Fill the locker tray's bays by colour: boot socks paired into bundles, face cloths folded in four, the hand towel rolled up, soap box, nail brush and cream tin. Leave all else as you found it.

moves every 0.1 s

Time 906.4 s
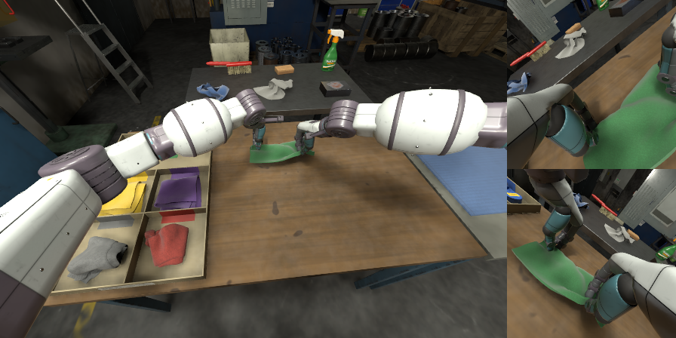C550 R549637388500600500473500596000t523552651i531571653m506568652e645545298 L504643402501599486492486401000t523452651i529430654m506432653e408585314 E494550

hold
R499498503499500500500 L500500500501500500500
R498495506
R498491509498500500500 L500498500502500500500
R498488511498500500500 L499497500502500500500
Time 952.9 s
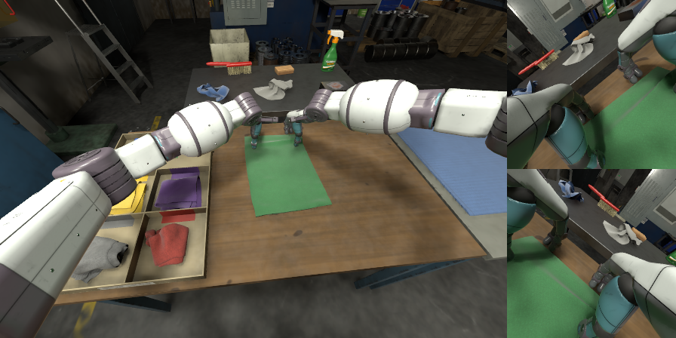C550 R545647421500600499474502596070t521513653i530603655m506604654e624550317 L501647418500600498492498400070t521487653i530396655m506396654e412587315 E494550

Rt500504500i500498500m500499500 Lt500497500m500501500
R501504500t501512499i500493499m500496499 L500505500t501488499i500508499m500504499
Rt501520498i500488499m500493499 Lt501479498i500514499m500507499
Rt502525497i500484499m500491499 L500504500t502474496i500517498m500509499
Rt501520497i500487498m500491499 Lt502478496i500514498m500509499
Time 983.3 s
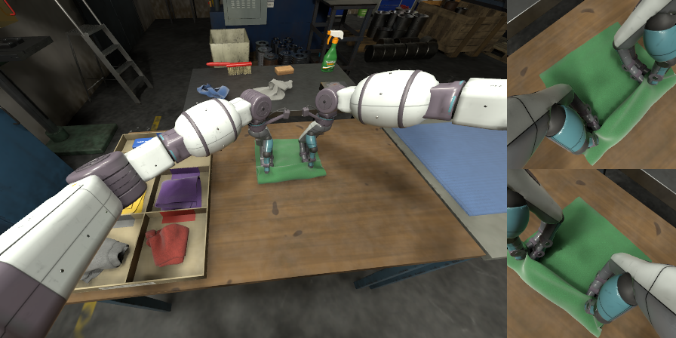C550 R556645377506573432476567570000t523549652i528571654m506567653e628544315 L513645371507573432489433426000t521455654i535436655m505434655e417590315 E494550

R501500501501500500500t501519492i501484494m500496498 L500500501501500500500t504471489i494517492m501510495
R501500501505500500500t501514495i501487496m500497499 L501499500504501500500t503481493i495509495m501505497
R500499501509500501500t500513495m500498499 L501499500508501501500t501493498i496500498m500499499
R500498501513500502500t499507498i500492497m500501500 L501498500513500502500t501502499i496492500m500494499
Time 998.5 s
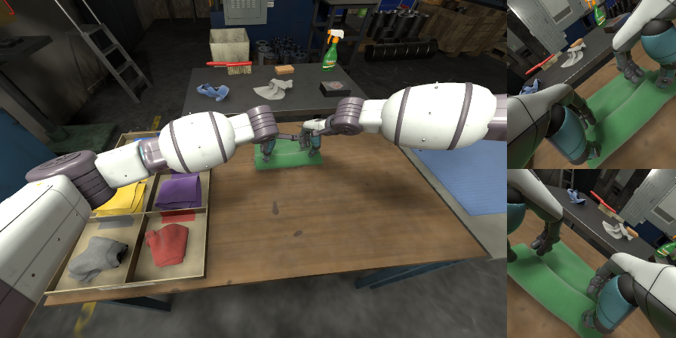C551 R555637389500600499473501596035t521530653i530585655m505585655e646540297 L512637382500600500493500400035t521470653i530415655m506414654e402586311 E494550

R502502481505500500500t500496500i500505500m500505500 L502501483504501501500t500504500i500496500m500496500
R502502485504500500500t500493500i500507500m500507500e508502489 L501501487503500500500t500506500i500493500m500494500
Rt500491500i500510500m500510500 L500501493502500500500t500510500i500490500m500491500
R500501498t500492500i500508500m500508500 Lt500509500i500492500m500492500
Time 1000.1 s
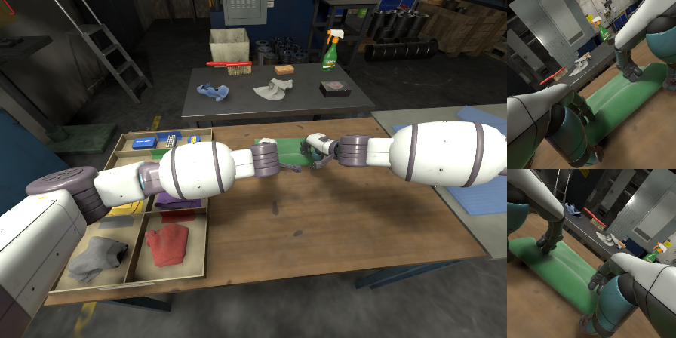C550 R556643381498598521474479594054t522522653i530596655m505596655e653549287 L512644376498598521492521402053t521478653i530405655m506404654e399593306 E494550

R500507501t500501500i500499500m500499500 L501506501m500501500
R500506501t500499500i499500500m500499500 L500504501
L500503501m500501500
L500503500
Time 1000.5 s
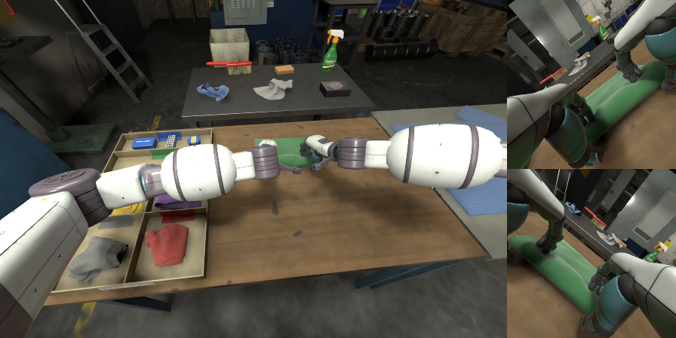C550 R555645381498598521474479594051t521523653i529594654m505594654e652550287 L513645376498598521492521403052t521478653i530406655m506405654e400594306 E494550

L500502500
Ri501500500m501500500
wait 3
R500502501t500501500 L499502501t500499500i500501500
R499502502t500505500i500497500m500498500 L499503502t500494500i500504500m500502500
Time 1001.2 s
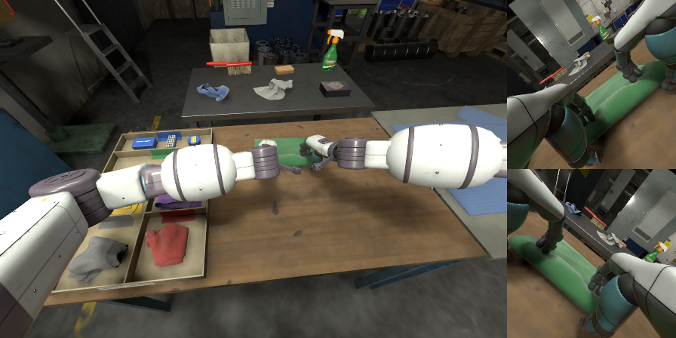C550 R556645382498598521474479594051t521522653i530594654m506594654e652550287 L513646376498598521492521403052t521478653i530406655m506406654e400594306 E494550

R499503502t500501500i500499500m499499500 L499504503t501485498i500510499m500505499
R499503502t500503500i500496500m499496500 L499504504t501483497i500511498m500506499
R499503502t500504500i500496500m500496500 L499503504t502479495i499516497m500509498
R499503502t500504500i500496500m500496500 L499503503t502480494i499517496m500510498
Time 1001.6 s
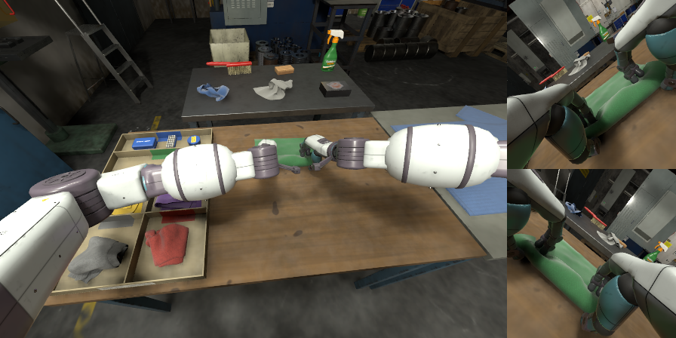C550 R555646382498598521474479594044t522526653i530591654m506590654e652550288 L512646377498598521492521403025t523460650i530416653m506413653e400594306 E494550

R499503502500500500500t500504500i500496500m500496500 L499503502500500500500t501484496i499515497m500509499
R500503502501500500500t500503500i500496500m500496500 L499502502501500500500t501490497i500512497m500507499
R500503502503500500500t500503500i500496500m500496500 L499502502502500500500t500491498i500512497m500507499
R500503502503500501500t500504500i500496500m500496500 L499502502503500501500t500490497i500512497m500507499
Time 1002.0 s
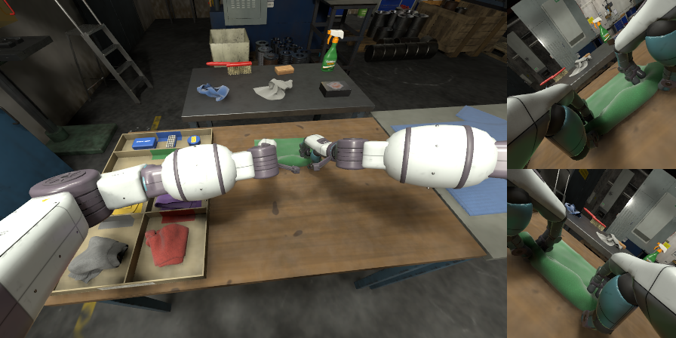C550 R555646383498597523474477594035t522530653i530586654m506586654e652551288 L513646378498597523492523403010t524451649i530423653m506419653e400594306 E494550

R500503502503500501500i500496500m500496500 L499503501503500501500t500488496i500513496m500507498
R500503503503500500500t500505500i500494500m500495500 L499503502503500501500t500487496i500514496m501508498e499499500
R500503502504500500500 L499503502503500501500
R500503502504500500500t499505500i500494500m500495500 L499502503504500501500t500486496i499514496m501508498
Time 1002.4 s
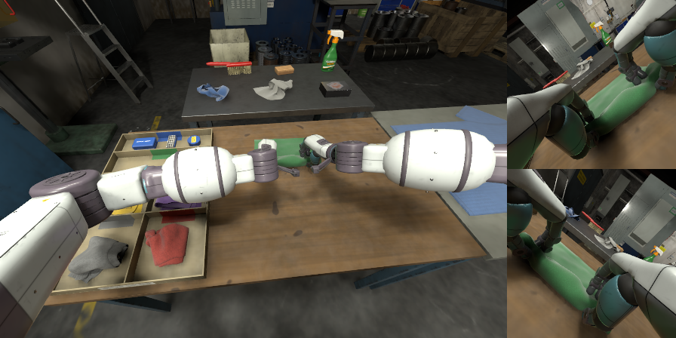C550 R555646384497596528474472592027t522534653i530582655m506581654e652553287 L512646379498596528491528404007t524451649i530424653m506422653e400594306 E494550

R501503501504500500500t499508500i500495500 L499502502504500500500t500485495i499515495m500508498
R501502501504500500500t499504500i500494500m500496500 L499501502504500500500
R501502502504500501500t500505500i500493500m500495500 L499501502504500501500t500484494i500516494m500508497
R501502502504500501500t499506499i500498499m500495500 L499501503504500501500
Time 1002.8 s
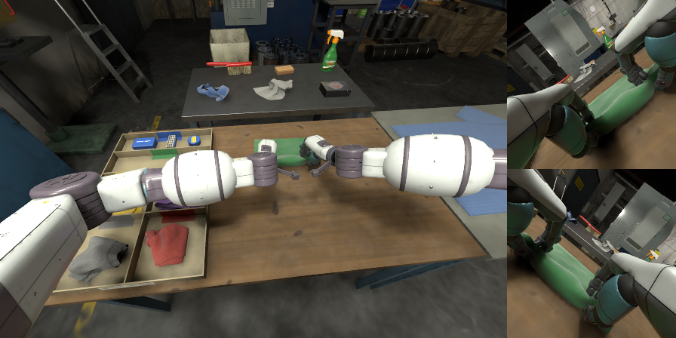C550 R555645385497594533474467591020t522538654i530578656m506578655e652555286 L512645380497594533491533406006t524451650i530424654m506424653e399595305 E494550

R502502502504500500500t499502500m500494500 L499502502503499501500
R502502501503500500500t499501499m500494499 L499502501502499500500
Rm500493499 L499502501502500500500
R502502501m500493499 L499502501i499517494
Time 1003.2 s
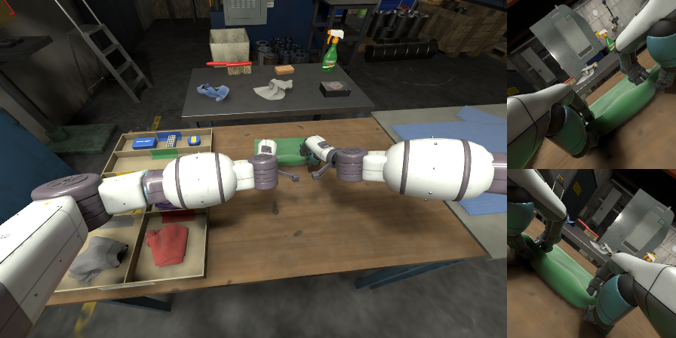C550 R555645385496593537474463589018t522538654i530579655m506574655e653557285 L512645380497593537491536407006t525450650i531424654m506424653e399596305 E494550

Rt500512497i499493498m500496498
Rt501523493i499487496m500493496
Rt502530490i499482494m501491495 Lt500484494m501508497
hold
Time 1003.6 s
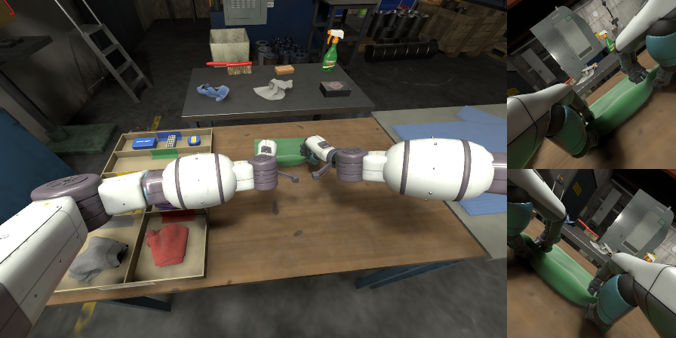C550 R555645385496593537474463589011t522544652i530576654m506574655e653557285 L512646380497593537491537407006t525450650i531424654m506424653e399596304 E494550

Rm501490495
Ri500483494m500489495 Lm500508497
Rt503525490
hold
Lt500483494
R501501502499500500500e499496503 L500500502499500500500
R501499503497501499500 L500497503497500500500
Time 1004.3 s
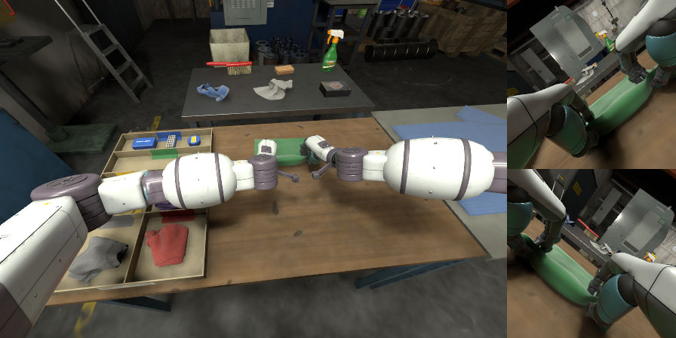C550 R555645385496593536474464589010t522545652i530576654m505574655e653556285 L512645381497593536491536407006t525450650i531424654m506424654e399596305 E494550

R501496506495501499500 L499495506494500500500i499518494
R502494507492500499500 L499493507492499500500e502487508
R502493509491500499500 L499491509491499500500m501509497
R501491509490500498500 L499490510491500500500t500482493
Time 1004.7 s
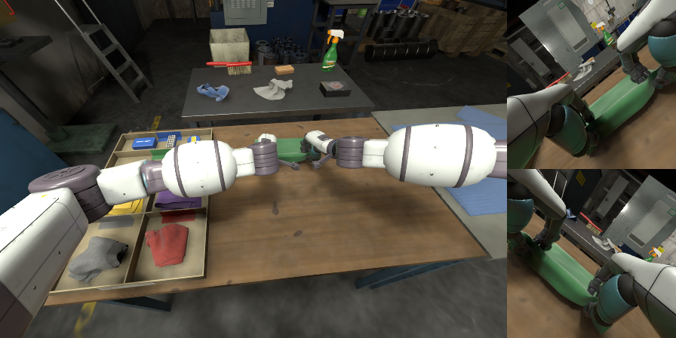C550 R555643388497596527474474593009t522545652i530575654m505573655e651551288 L512642383497596526492526404006t525451651i531425654m506425654e400592307 E494550

R499492510490501498500 L497493510491500500500i499518494
R498491511491500499500 L497493511491500499500
R498493511492500499500 L498492512492500499500t500481492
R499492512492500499500i499484494 L499492512492500499500t500480492i499518493m500509496
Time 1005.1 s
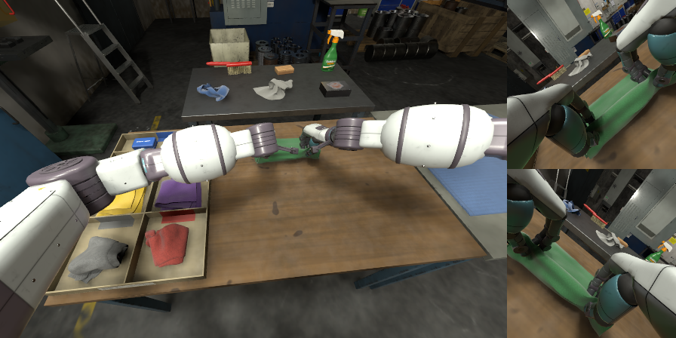C551 R555640391499599515474485595009t522544652i530575654m505573654e648546293 L511640387498599514492514401006t525452651i530426655m506426654e401588310 E494550

R499495512492500499500 L499493512493500499500
R499497513493500499500m501489496e488486515 L499496513493500499500e504490507
R499500514493500499500 L498499513493500499500i499518493
R499499516493500499500t503526490 L498500514493500499500
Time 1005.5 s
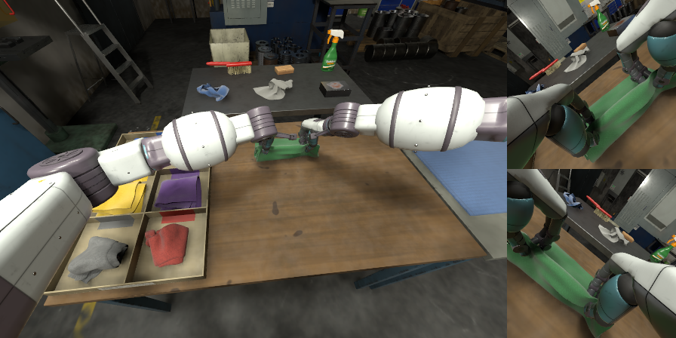C550 R554639396500600505473496596008t522544653i530574654m506572655e644541299 L511638391499600504492504400005t525452651i530426654m506426654e404585313 E494550

R498500515493500500500 L499501513494500499500t500479492
R498501513494500499500 L499501512494500500500
R499500507493501499500i500484495 L500500507493500500500
R500498501492500499500 L500498501492500499500
